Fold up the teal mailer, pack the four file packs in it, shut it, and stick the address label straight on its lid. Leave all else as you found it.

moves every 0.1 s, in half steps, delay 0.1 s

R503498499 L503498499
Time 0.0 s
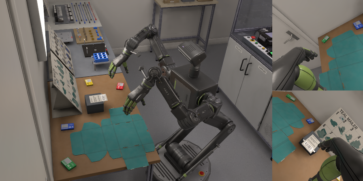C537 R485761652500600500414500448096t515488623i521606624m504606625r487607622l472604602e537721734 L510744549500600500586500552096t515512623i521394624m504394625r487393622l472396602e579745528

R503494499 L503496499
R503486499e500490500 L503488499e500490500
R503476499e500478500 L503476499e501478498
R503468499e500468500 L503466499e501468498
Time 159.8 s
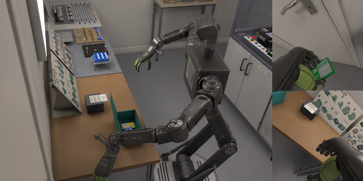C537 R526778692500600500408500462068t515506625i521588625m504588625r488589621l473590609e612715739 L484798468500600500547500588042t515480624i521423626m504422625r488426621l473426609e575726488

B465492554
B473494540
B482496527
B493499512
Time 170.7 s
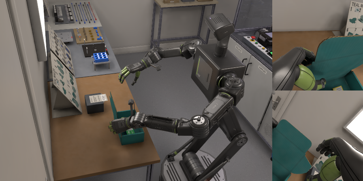C537 R499746608458588478421453460069t515505625i521589625m504589625r488590621l473591609e546748698 L488778553494569572596484524031t515477624i521432625m504431625r488431622l473429609e586730500

Lt500497500i500503500m500503500r500503500l500503500
Lt500498500i500503500m500504500
Lt499505502i500499501m500501501
Lt501486496i500506498m500503499
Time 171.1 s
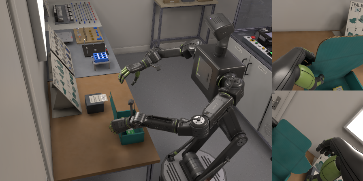C537 R499746608458588478421453460069t515505625i521589625m504589625r488590621l473591609e546748698 L488778553494569572596484524023t515471624i521434625m504433625r488434622l473432609e586730500

Lt500500501i500501500m500502500
Lt501491498i500505499m500504499
Lt499503502i500500501m500503500r500505500l500505500
Lt499499501i500502501m500504501
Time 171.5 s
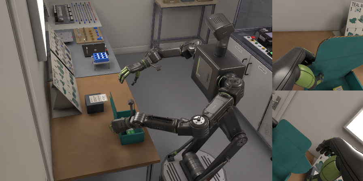C537 R499746608458588478421453460069t515505625i521589625m504589625r488590621l473591609e546748698 L488778553494569572596484524014t516465623i521437624m504436625r488435622l473432609e586730500

Li500501501m500503501r500505500l500505500
Lt500498500i500504500m500504500r500505500l500505500
Lt500496500i500505500m500505500r500505500l500505500
Lt500496500i500505500m500505500r500505500l500505500
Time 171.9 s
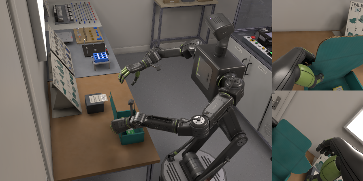C537 R499746608458588478421453460069t515505625i521589625m504589625r488590621l473591609e546748698 L488778553494569572596484524010t515465624i521440625m504440625r488441622l473439609e586730500

Lt500497500i500505500m500505500r500505500l500505500
Lt500496500i500505500m500505500r500505500l500505500
Lt500496500i500505500m500505500r500501500l500504500
Lt501494498i500503499m500502499r500502499l500504500
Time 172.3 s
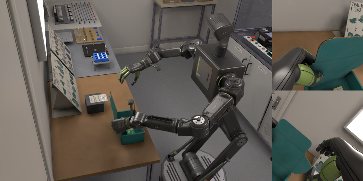C537 R499746608458588478421453460069t515505625i521589625m504589625r488590621l473591609e546748698 L488778553494569572596484524001t515462625i521446626m504446626r488446622l472445609e586730500

Lt503477490i499511495m500505496r500504498
Lt505463479i498518490m501509494r500506497
Lt506460475i498521488m501511493l501502499
Lt506461476i498522489m501512494r501505498l501503499
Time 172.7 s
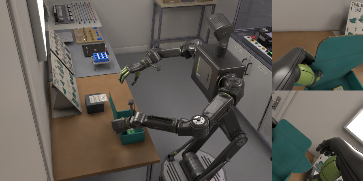C537 R499746608458588478421453460069t515505625i521589625m504589625r488590621l473591609e546748698 L488778553494569572596484524000t516459624i523447625m505447625r487447621l472448609e586730500

hold
Li497523488l500501500
Ll500501500
hold
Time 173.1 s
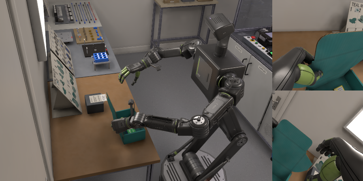C537 R499746608458588478421453460069t515505625i521589625m504589625r488590621l473591609e546748698 L488778553494569572596484524000t516458623i521446625m506447625r488448621l473450609e586730500

hold
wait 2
R506498499 L504496500
hold
Lt504462477l501501500
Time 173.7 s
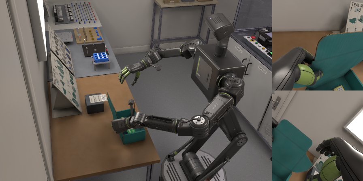C537 R499746608458588478421453460069t515505625i521589625m504589625r488590621l473591609e546748698 L488778553494569572596484524000t516459623i522447625m506447625r488448621l473450609e587730500

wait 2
R472502470500496500500
R441506440500494500500
R431508427500494500500
R432506425501492503500
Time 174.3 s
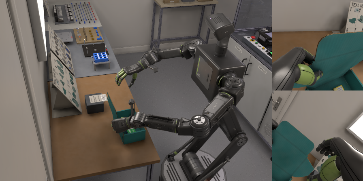C537 R491748600460589477422454457069t515505625i521589625m504589625r488590621l473591609e542749688 L488778553494570572596484524000t516459623i522447625m506447625r488448621l473450609e587730500

R435504427501492503500e474490433
R444508433499494502500e478488434
R475530439499496497500
R512550453503498495500 L503496502
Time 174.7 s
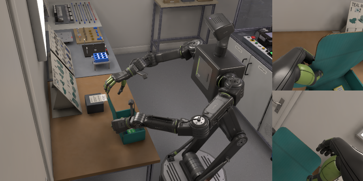C537 R477751584461589476424454453069t515505625i521589625m504589625r488590621l473591608e538748674 L488778553494569572596484524000t516459623i522447625m506447625r488448621l473450609e587729500

R536532481503500495500
R547502504502500497500
R549490517503500495500
R549496517505500492500 Lr501505498l502502499
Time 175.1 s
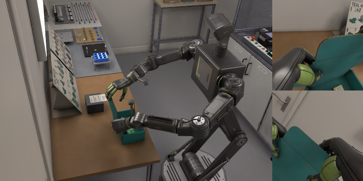C537 R485756581465591478423458452070t515505625i521590625m504589625r488590621l473591608e539750674 L488778553494569572596484523000t516459624i522448625m506447625r488448621l473450609e587729500

R546508518505500492500
R541518517505498492500i500497500 Lt505460476i498520489
R538528515505498492500
R535538513505500492500i500493501e509510513 Li498518490
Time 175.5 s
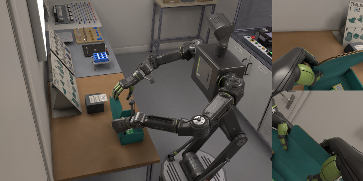C537 R494758584470593481421464450073t515505625i521594624m504591625r488590621l473591608e540752676 L488778554494570571596484523000t515461624i521450624m506448625r488446622l473449610e587729500

R527548510507500490500i500491501
R519556507508500488500i500489502 Lt507458475i499516492m498510495l502504498
R507562504508500488500i500488502m500495501
R497558501509500487500i500489501m500494501
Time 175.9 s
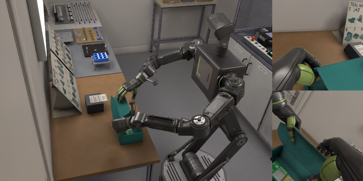C537 R499766586474595483419469450073t515505625i521591625m504594624r488590621l473591608e542755678 L488778554494570571596485523000t514461624i521450624m504447625r488446622l473448610e586730500

R502510501508500488500i500496500m501490501 Lm501509495r501507497
R503452502505500492500i500503500m501492501 Li498520490m502508496l501501499
R493422500504500493500i500506500
R482424502503500492500t500499500i500503500m500498500r500499500l500499500 Li498521489r500504498l499500500
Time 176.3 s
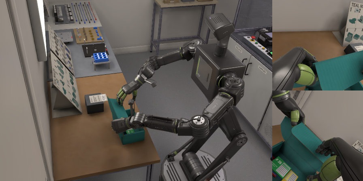C537 R499763586480597488418476448066t515505625i521586626m505586626r488590621l473591608e539750675 L488778553494569572596484524000t515460624i521448625m503448625r488448621l474451608e587729500

R484444540495500482500t500503500i500498499m499500499e486464522 Lm501509495l499499500
R490468582487500472500t501510500i500492499m499499499r500497500l500498501
R491480599482500469500t500503500i500499500m500501500
R485486593482502469500t500505500i500498500m500498500r500497500l500498501
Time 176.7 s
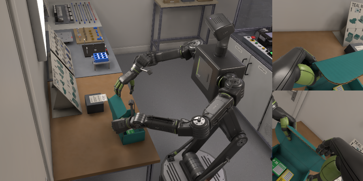C537 R496753597495598482415487449059t515510625i521583625m504585625r488588621l473590609e539745686 L488778553494569572596484524000t515459624i521448625m503448625r488448621l473450608e587729500

R467502567482504469500t500498499i500503500m500500501
R446518539482506469500t500499500i500499500r500498500l500498500
R433528523485510469500i500501500l499501499
R426532514486510470500t500501500i500499500m500499499r500498500l500498500
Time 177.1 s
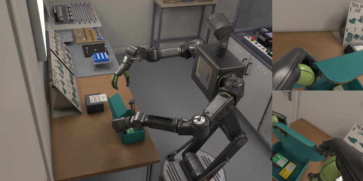C537 R487755610517593468412501453060t515509624i521584625m504585626r488586621l473587610e541746690 L488778553494569572596484524000t515459624i521448625m502448625r488449621l473450608e587729500

R425532513483510470500t500507500i500497500m500498499l500499500
R428534515482512472500t500502500i500498500m500498500r500498500l500497500
R433532516486512474500t500507500i500495500m500497500
R435530515487510475500t500498500i500501500m500499500
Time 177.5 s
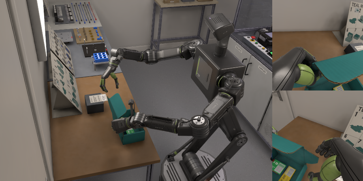C537 R471762612535582455410516459054t515513625i521582625m504583625r488584621l473585609e537744680 L488778553494569572596484524000t515459624i521448625m502448625r488448621l473450608e587729500

R461520508491506485500i500501500
R489508502
R502498501500502500500
hold
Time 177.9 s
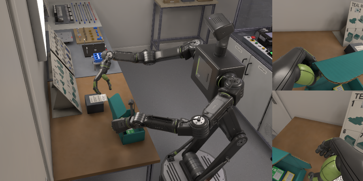C537 R464766613542576450411523461055t515512625i521582625m504582625r488583622l472585609e535741675 L488778553494569572596484524000t515459624i521448625m502448625r488448621l473449608e587729500

Lt504466481i499518491m502508496
Lt501484494i499508497m501503499r500502499
Lt500501500i500499500m500499500r500499500l500499500
Lt500503500i501497500m499497500r500497500l500497500
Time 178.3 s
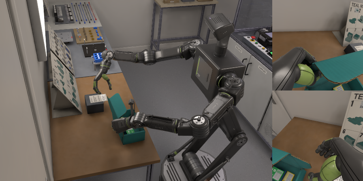C537 R464766613542576450411523461056t515511625i521582625m504582625r488583622l472585609e535741675 L488778553494569572596484524000t514461624i520447625m503447625r487448621l473449608e587729500

Lt500504500i501495500m499495500r500495500l499495500
Lt501514500i501485500m500487500r500489500l499487501
Lt501524500i500478500m501481500r500478500l499475501
Lt500519500i500481500
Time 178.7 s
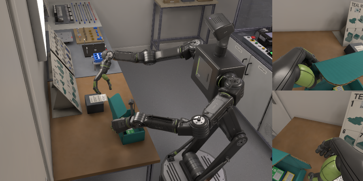C537 R464766613542576450411523461056t515511625i521582625m504582625r488583622l472585609e535741675 L488778553494569572596484524025t515474624i521433625m503435625r487436621l472436609e587729500

Lt500511500m501487500r500486500l500486500
Lr500493500l501493500
Lr500497500
hold
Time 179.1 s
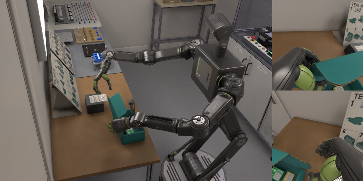C537 R464766613542576450411523461056t515511625i521582625m504582625r488583622l472585609e535741675 L488778553494569572596484524048t515485624i521422625m504422625r487421621l473419609e587729500

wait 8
R503500499t500502500i500498500m500498500r500498500l500498500 L503498499t500499500l500501500
R513516487493506503500t500505500i500497500m500499500 L509496487500498500500
R526536471484514506500t500502500i500498500m500498500l500497500 L517496470499494502500r500501500
R533546460483516508500t500504500i500495500m500495500r500495500l500496500 L522494462499492502500i500501500m500501500
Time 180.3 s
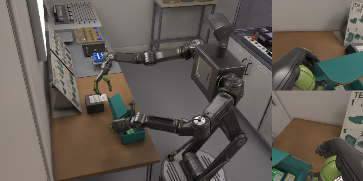C537 R466770610537574444408519465051t515515625i521580625m504581625r488581622l473583609e538748678 L489778550492570571595484526047t515484624i521422625m504422625r487421621l473420609e589729498

R534544455484512506500t501512498i500493499m500496499 L522492462499492502500t500499500l500501500
R524528466491506503500t500502500i500498500m500498500r500498500 L521494461499492502500t500495500i500502500
R511510486t500508499i500495500m500497500r499499500l500499500 L519498460500492500500t500499500i500501500m500501500r500501500
Rt499496501i500501501m500499501 L517498459500492500500
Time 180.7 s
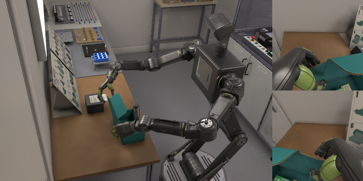C537 R470777603532570436406514469041t515520624i521575625m504577625r488578622l473579609e543756679 L493777541487570570594485532043t515481624i521424625m504423625r487422621l473421609e595728493

Ri500501500r500499500 L518496461499494502500e523490484
L514496475499496502500e514492490
L507496493
hold
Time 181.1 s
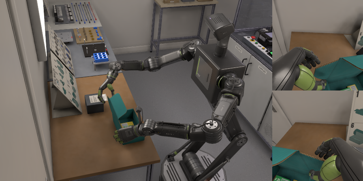C537 R471777603532570437406514469043t515518625i521576625m504576626r488577622l473579609e543756679 L495777535484570570593486535044t515483624i521424625m504423625r487423621l473421609e599726490

Rt500504500i500497500m500496500r500496500l500496500 Lt500497500i500503500m500504500r500503500l500502500
Rt500506500i500495500m500495500r500495500l500495500 Lt500495500i500505500m500505500r500505500l500504500
Rm500495500r500495500l500495500 Lm500505500
Rt500505500i500495500m500495500r500495500l500495500 Lt500496500i500504500m500505500r500505500l500504500
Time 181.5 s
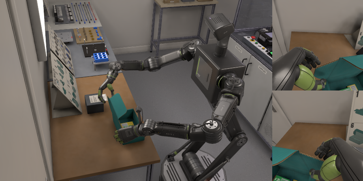C537 R470777603532570437406514469034t515523625i521572625m504572626r488572622l473574609e543756679 L495777535484570569593486535036t515479624i521428625m504428625r487427621l473424609e599727490

Rt500505500i500495500m500495500r500495500l500495500 Lt500496500i500504500m500505500r500505500l500504500
Rt500505500i500495500m500494500r500495500l500495500 Lt500496500i500504500m500505500r500505500l500504500
Rt500505500i500495500m500494500r500495500l500495500 Lt500496500i500504500m500505500r500505500l500504500
Rt500505500i500495500m500494500r500495500l500495500 Lt500496500i500504500m500505500r500505500l500504500
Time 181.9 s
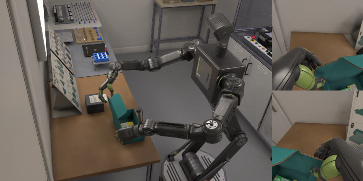C537 R470777603532570437406514469022t515528625i521566625m504565626r488566622l473569609e543756679 L495777535484570569593486535027t515475624i521432625m504434625r487433621l473428609e599727490

Rt500505500i500495500m500494500r500495500l500495500 Lt500495500i500504500m500505500r500505500l500505500
Rt500505500i500495500m500494500r500495500l500495500 Lt500495500i500504500m500505500r500505500l500505500
Rt500506500i500495500m500494500r500495500l500495500 Lt500495500i500504500m500505500r500505500l500505500
Rt500506500i500495500m500494500r500495500l500495500 Lt500496500i500505500m500505500r500505500l500505500
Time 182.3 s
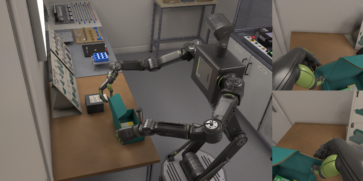C537 R470777603532570437406514469010t515534625i521560625m504558626r488560622l473562609e543756679 L495777535484570569593486535016t515469625i521437625m504440625r487439621l473434609e599727490

Rt500506500i500495500m500494500r500495500l500495500 Lt500495500i500505500m500505500r500505500l500505500
Rt500506500i500495500m500494500r500495500l500495500 Lt500495500i500505500m500505500r500505500l500506500
Rt500501499i500494500m500499499r500495500l500495500 Lt500495500i500505500m500506500r500505500l500506500
Rt500503499m500498499r500494500l500494500 Lt500495500i500505500m500506500r500505500l500506500
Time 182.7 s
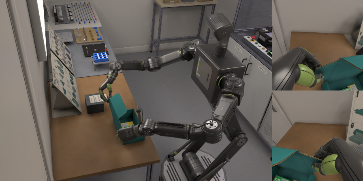C537 R470777603532570437406514469001t515538626i521554626m504553627r488554622l473556609e543756679 L495777535484570569593486535004t515463625i521443625m504446626r487445622l473441610e599727490

Rt501518494i500494497m500494497r500493500l500494500 Lt500495500i500505500r500504500l500506500
Rt504534485i499487493m501490496r500496498 Lt500496499m501503499r500505500l500506500
Rt507546472i498480488m501487493r501493497 Lt502479491i499509496m501507496l500505500
Rt506544473r501493497 Lt504465481i499517491m501511493
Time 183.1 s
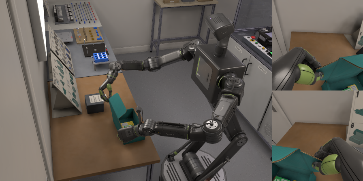C537 R470777603532571437406514469000t515541625i521553625m504552626r487552622l473550609e543756679 L495777535484570569593486535000t516461625i521447626m504448626r487451622l472448610e599727490

R502498501500502500500i498478488m501486492r501494497l500499500 L503498502500498500500t506459475i499521488m501513492
R507498504500510500500t505542474r501494497 L506496502498492499500t505462476i500522488m502514492r500501500
R513496506502520501500i498477488r501494497 L511494502497484498500t506462477i502524488m503515492r500502500l500501500
R515494507503524502500 L511494505497478498500
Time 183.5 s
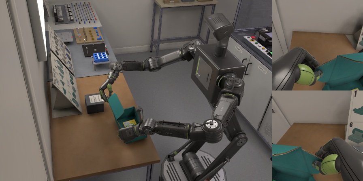C537 R471777603527571435404514476000t515542624i520554625m501551625r487550621l473549609e545758681 L496777536481571568590486541000t516458623i520446625m501448625r487452622l472450610e599724489

R515496507504526500500e512506522 L510494507497476498500t505463477
R513498506503526499500 L510494507497478498500
R512498503503524499500 L508496505497480498500
R514498504503524499500 L507498507499480497500
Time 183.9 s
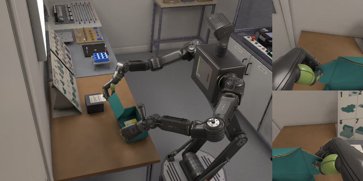C537 R474777604514573433401514495000t515542624i520554625m501551625r487550621l473549609e548760686 L497777537471574561582486555000t516458623i520446625m502448626r487453622l472451610e600723489

R516496505503524499500 L509496508499478497500
R517496504503522499500 L510494511498474496500m503516491r502506497
R515496503503522499500 L510494514498468496500
R514496500504522498500 L510496511499476497500
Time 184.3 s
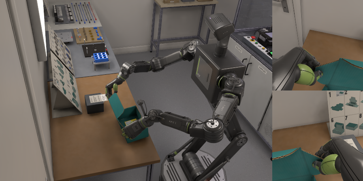C537 R476777605502575434402514512000t515541624i520554625m501551625r487550621l473549609e551762687 L499776539462576553569485571000t516458623i520447625m503447626r487452622l473451610e599725490

R516496498502522497500 L503496507501488498500
R515496495501522498500 L503496509501486498500
R515496495501520498500 L506496516502476497500
R515496495502520497500 L505496515502480497500t503463478i499523488r501507496e479500515
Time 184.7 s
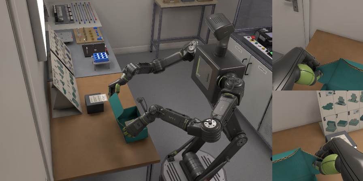C537 R478776604493576436405515528000t515541624i520554625m501551625r487549621l473549609e551765684 L499776540457577547559485579000t516459624i520447625m504448626r488452622l473451610e596726492

R515498495500520496500t504542475 L502496511503490499500e487498509
R517498492500524496500 L502496511503488499500e487500509
R521498490500530496500 L506496516504478498500
R522498488500532493500 L510498521505472496500
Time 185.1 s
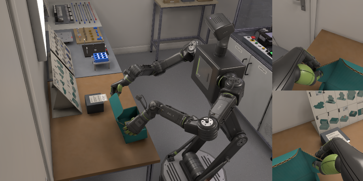C537 R481776603482577439413516546000t515541624i520554625m501551625r487549621l473549609e552767679 L500776542453577542549484586000t516459624i520447625m504448626r487453621l473451610e593726494

R519500486498530492500 L509500523506470494500
R516500482495528492500 L504500524509472494500
R516500479495526492500 L501500524510474495500t504461477i499521489m501514492
R512500477494522491500 L502500523511474498500
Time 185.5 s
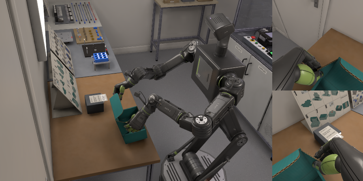C537 R484775601473577443426521564000t515541625i520554625m501552625r487549621l473549609e551769670 L500775546448578535530478593000t516460624i520448625m504449625r487453621l473451610e587728499

R514502475491520492500t503537479i499480490r501496499 L502502523511478498500t502465481i499518491m501511494r502504498
R511502483493508496500t500517494i500491497m502494498r501498499 L502502516507492500500t500484494i499508497m499506497r501502499
R507500493498492499500t500499500i500501500m500499500r500500499l500501500e497496508 L501500506502508501500t499500500i499499500m498501500r500500499l500499500
R504500498500488500500t500497500i500503500m500502500r500502500l500503500 L502500501t499503500i499498500m498499500r499498500l500497500
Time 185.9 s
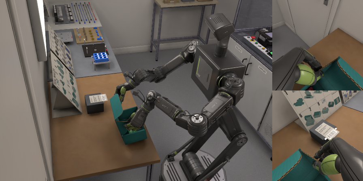C537 R485775600470577444432524569000t515540625i521555626m501552625r487550621l473549609e551769667 L500775547445577532522476595000t517461625i520446625m505447626r487453621l473451610e585729501

Rt500496500i499504500m499504500r500505500l499505500 Lt500504500i500496500m499496500r499495500l500495500
Rt500487499i500514500m499513500r498517500l499517500 Lt499513499i500485500m500484499r499479502l499481500
R502500497t500485499i500519499m501519500r499514501l500518500 L503500502500502500500t499514499i501482499m500482499r500483501l500483500
Rt500489500i501518499m502516499r500509500 Lt499510500i501483499m500484499r500487501l500488500
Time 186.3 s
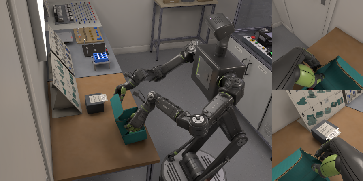C537 R485776599472577443430524567022t515529624i520567625m500565625r486563621l472564609e551769668 L500776547446577534524475594023t516472624i520433625m504434625r486437622l472435610e585729501

Rt500495500i500504500m504510499r502507500l501508500 L502498501i501496500m500493500r501493499l501493499
R501498506501494503500t500492500i500504501m502507500r502512500l500511500 L502498497499506502500t499509501i500494501m500492501r501488499l500488500
R497498512502486504500t500490500i500504501m501507501r501513500l500512500 L502498489496514502500t500510500i500495501m500493501r501488500l500487500e510490488
R492496516504480505500t500489500i500507500m500507501r500512500 L501500484493520503500t500510500i500492500m500492500r501489500
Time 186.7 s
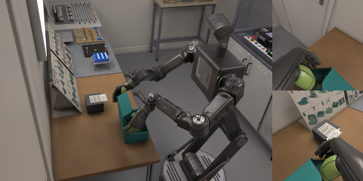C537 R484776600474577442426523563043t515519624i521577626m504577625r488575622l473578609e551769670 L500776546447577536529477593044t515482625i521424626m504423625r487424621l472422610e587728499

R489496517503476507500l500506500 L498498484493524503500l500494499
R489498517502474508500t500496500i500503500m500503500r500504500l500504500 L498500484495526504500t500504500i500496500m500497500r500496500
R489498514500474507500r500502500 L496498481497526505500i500498500l500497500
R490496512500476504500 L499496480497524505500
